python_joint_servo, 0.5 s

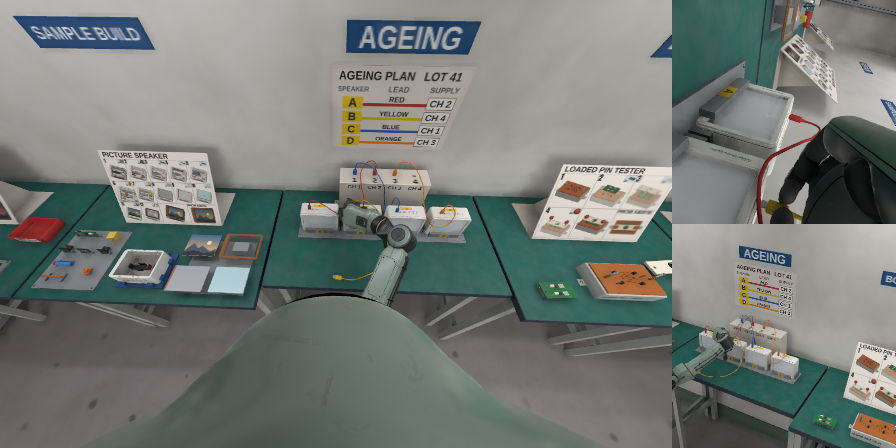R joints 29 7 107 66 -76 -132, 649 -76 919, 92 0 -40, 4 100 8, 0, tips 23 41 129, 25 67 131, 8 53 79, -13 51 70. Torso joints 605. Base. Camera 103 -1 1575, 58 -1 -81, -2 -100 0
arm.servo_j([0.504, 0.114, 1.860, 1.154, -1.330, -2.307])
arm.gripper.move(0.000)
arm.move_thumb(0.023, 0.041, 0.129)
arm.move_index(0.025, 0.067, 0.131)
arm.move_middle(0.008, 0.053, 0.079)
arm.move_ring(-0.013, 0.051, 0.070)
torso.move(0.605)
base.move(0.000, 0.000, 0.000)

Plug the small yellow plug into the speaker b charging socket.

arm.servo_j([0.494, 0.117, 1.873, 1.124, -1.332, -2.308])
arm.move_thumb(0.023, 0.046, 0.126)
arm.move_index(0.026, 0.062, 0.129)
arm.move_middle(0.008, 0.054, 0.077)
arm.move_ring(-0.013, 0.052, 0.068)
